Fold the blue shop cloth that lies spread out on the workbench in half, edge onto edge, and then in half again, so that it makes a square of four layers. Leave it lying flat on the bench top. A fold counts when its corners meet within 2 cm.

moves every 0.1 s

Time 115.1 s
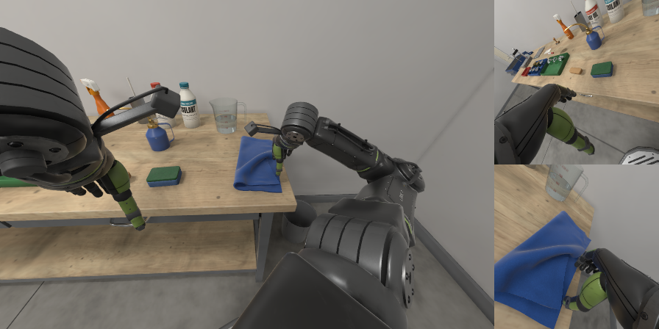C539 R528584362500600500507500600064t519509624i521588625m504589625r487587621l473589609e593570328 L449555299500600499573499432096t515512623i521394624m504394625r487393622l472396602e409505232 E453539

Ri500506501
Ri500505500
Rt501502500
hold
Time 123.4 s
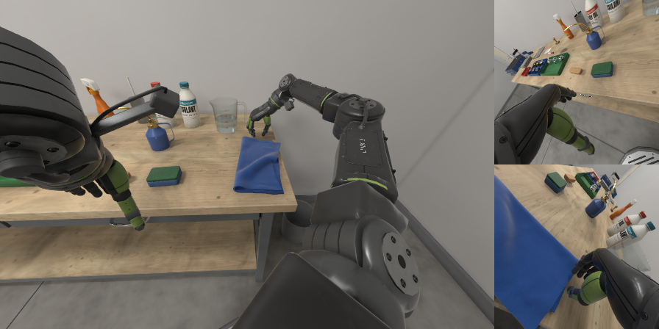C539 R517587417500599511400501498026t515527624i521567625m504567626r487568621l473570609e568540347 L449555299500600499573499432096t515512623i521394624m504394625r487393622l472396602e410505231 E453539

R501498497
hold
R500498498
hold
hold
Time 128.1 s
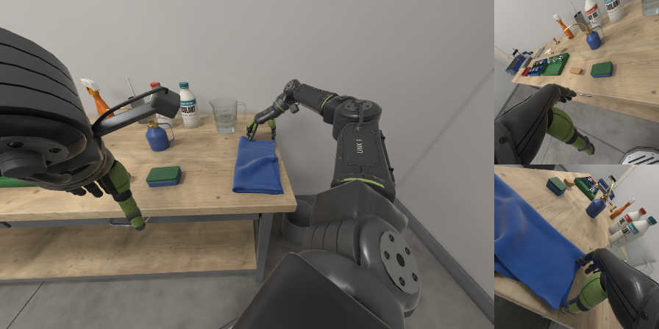C539 R520589416498600502400498499089t515494624i520596627m504600625r487592623l471591608e567541347 L449555299500600499573499432096t515512623i521394624m504394625r487393622l472396602e409505231 E453539

R499470498496519496500t502497500i500502499r500513498l501513496
R501487497498537498500t500501500l501505498
R503497497499544500500t499503501r500502500
R501499498500543500500
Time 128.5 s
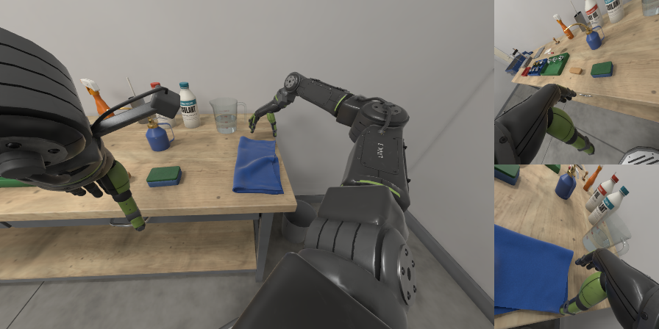C539 R521584416501600500413501549089t516493624i520595627m504600625r487600622l472600605e577540342 L449555299500600499573499432096t515512623i521394624m504394625r487393622l472396602e409505232 E453539

R499499499500543500500
R498499499500542500500
R500499496500541500500
R506499481500532500500
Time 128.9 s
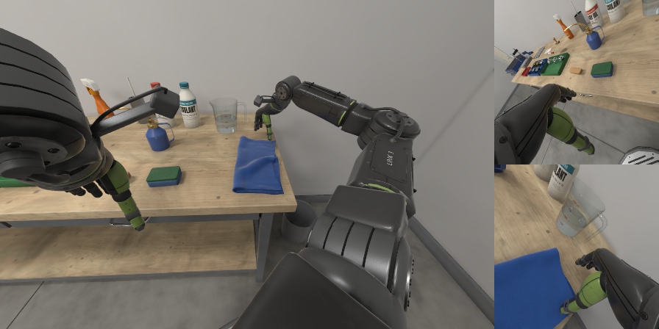C539 R521584414501600500456501590088t515494625i520595627m504600625r488600622l472600605e583545339 L449555299500600499573499432096t515512623i521394624m504394625r487393622l472396602e409505231 E453539

R512499465501522500500
R515500458502518501500e514549488
R515500458501517500500
R515500458500517499500
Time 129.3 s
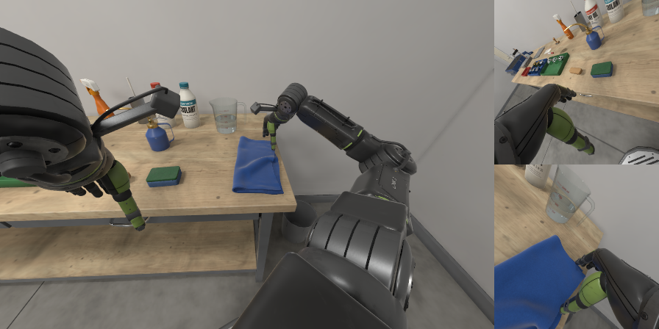C539 R526584397499600503483497598088t515494625i520595627m504600625r488600622l472600605e589563334 L449555299500600499573499432096t515512623i521394624m504394625r487393622l472396602e409505232 E453539

R513499461500515500500
R509500474500510499500
hold
hold
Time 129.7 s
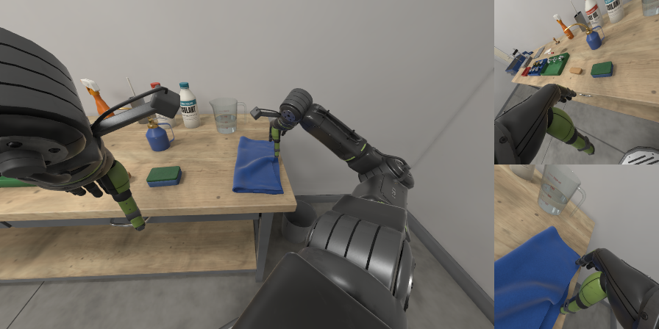C539 R529584389500600504495496600088t515494625i520595627m504600625r488600622l472600605e590571331 L449555299500600499573499432096t515512623i521394624m504394625r487393622l472396602e409505232 E453539

hold
hold
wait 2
R499500499
hold
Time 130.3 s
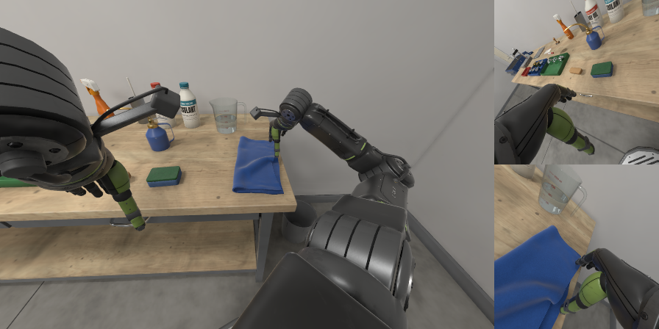C539 R529584389500600503495497600088t515494625i520595627m504600625r488600622l472600605e590571331 L449555299500600499573499432096t515512623i521394624m504394625r487393622l472396602e409505232 E453539

hold
hold
Rt499497499i501508497m500487500
hold
Ri501508498
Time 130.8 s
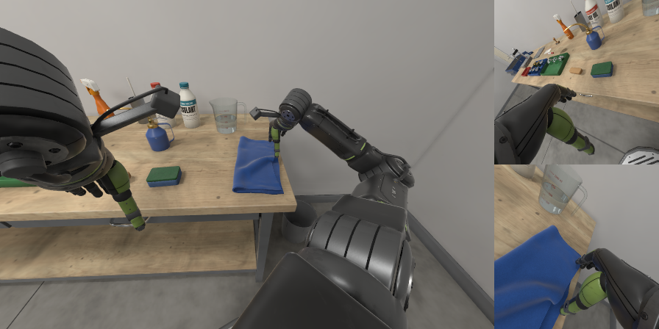C539 R529584389500600503495497600087t515492624i521598627m504590625r488600622l472600605e590571331 L449555299500600499573499432096t515512623i521394624m504394625r487393622l472396602e409505232 E453539

Ri501507498
hold
Ri500501499
Ri500499500
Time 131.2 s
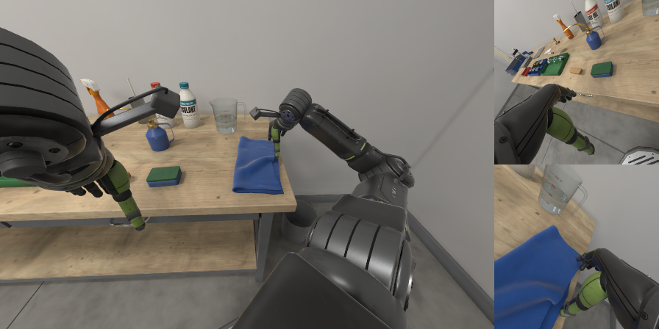C539 R529584389500600503495497600089t515491624i522604625m504587625r488600622l472600605e590571331 L449555299500600499573499432096t515512623i521394624m504394625r487393622l472396602e409505232 E453539

Ri500497501
Ri500493501
Ri500494501
Ri500497500
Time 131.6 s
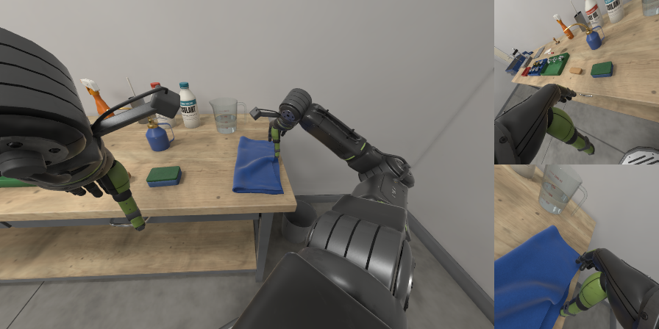C539 R529584389500600503495497600086t515491624i522597626m504587625r488600622l472600605e590571331 L449555299500600499573499432096t515512623i521394624m504394625r487393622l472396602e409505232 E453539

Ri500495500
R500500498i500494500
R500511495501500498500i500494500
R501522493502500497500i500494499
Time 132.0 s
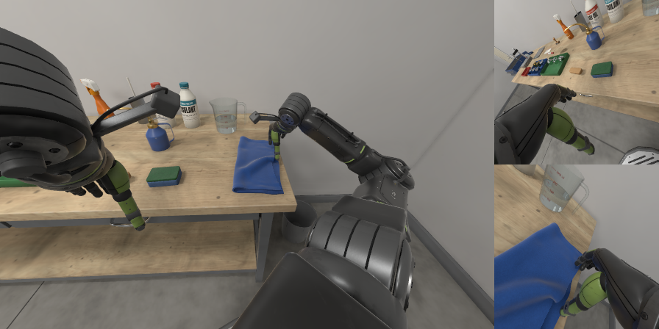C539 R529588388502600504495496600082t515491624i521591626m504587625r488600622l472600605e590572330 L449555299500600499573499432096t515512623i521394624m504394625r487393622l472396602e409505232 E453539

R500523494502500498500
R500518497
R500509499
hold
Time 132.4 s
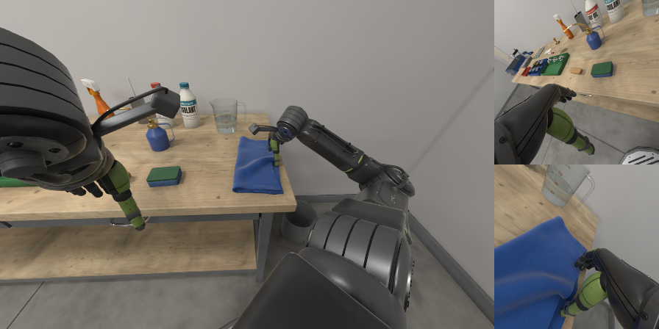C539 R529593387503600506495494600081t514491624i521587625m504587625r488600622l472600605e591576328 L449555299500600499573499432096t515512623i521394624m504394625r487393622l472396602e409505232 E453539

hold
hold
Ri499501501m500516500
Ri499505501m500519500
Rm500517499
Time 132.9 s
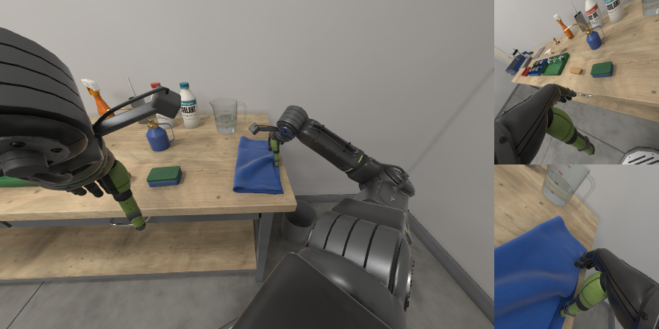C539 R529593387503600505495495600085t514491624i521588625m504594626r488600622l472600605e591576328 L449555299500600499573499432096t515512623i521394624m504394625r487393622l472396602e410505232 E453539

Ri500506500m500512499
Ri500507500
hold
Ri500507499m500501500
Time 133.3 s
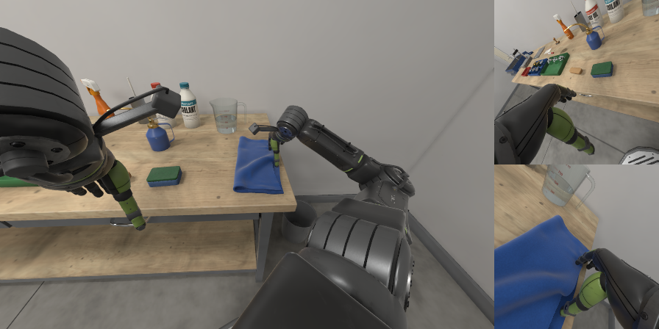C539 R529593387503600505495495600096t514491624i520595626m504610625r488600622l472600605e591576328 L449555299500600499573499432096t515512623i521394624m504394625r487393622l472396602e410505232 E453539

Ri501508498
Ri501508498
hold
hold
Ri500502500
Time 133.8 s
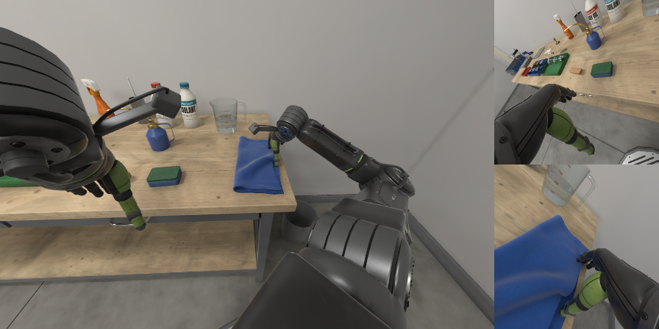C539 R529593387503600505495495600096t514491624i521603624m504609625r488600622l472600605e591576328 L449555299500600499573499432096t515512623i521394624m504394625r487393622l472396602e410505232 E453539

R500495499t501515501i500485501m500485501r500488500l501490504
R500480499
R498471508500500500500m500488500r500488500l501491503
R495475522498502501500t500510500i500490500m500489500r500488500l500488501
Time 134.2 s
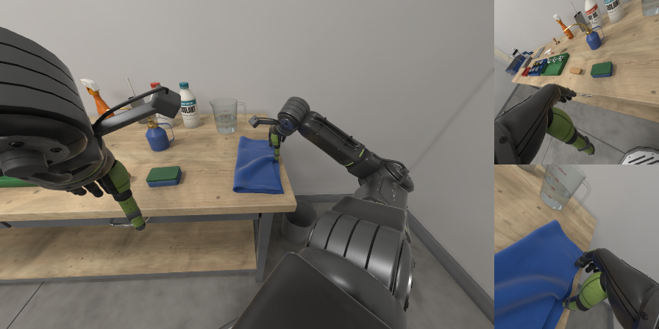C539 R529588388503600505495495600074t515504625i521589626m504596626r488589622l473591608e590572330 L449555299500600499573499432096t515512623i521394624m504394625r487393622l472396602e409505232 E453539

R492484533496504501500t500512500i500488500m500489500r500488500l500487500
R492491539495504501500t500512500i500489500m500488500r500490500l500494500
R493495540496504502500t500504500i500495500m500488500l500496500
R493499539496505502500t500502500i500496500m500490500
